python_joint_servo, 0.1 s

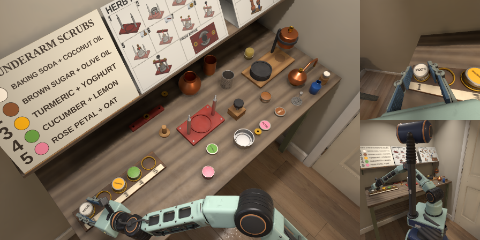R joints -63 56 38 80 -118 25 -82, 120 816 62, 16 82 -55, 98 -19 0, 50. Torso joints 255. Base. Camera -103 410 1174, 51 14 -85, 26 -97 0
arm.servo_j([-1.099, 0.983, 0.657, 1.392, -2.067, 0.436, -1.432])
arm.gripper.move(0.050)
torso.move(0.255)
base.move(0.000, 0.000, 0.000)

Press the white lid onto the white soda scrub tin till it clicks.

arm.servo_j([-1.094, 1.002, 0.666, 1.394, -2.134, 0.451, -1.382])
arm.gripper.move(0.041)
